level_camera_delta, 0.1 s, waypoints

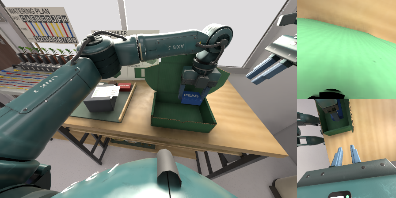R 361 177 296, -42 91 6, 15 0 99, 24. L 173 271 303, -1 100 0, 99 1 -15, 74. Base. Head 8 43. Camera 370, 0 68 73, 100 0 0

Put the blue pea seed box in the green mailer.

R499500500500500499500 L505524500500492499487 B500500500 E495496
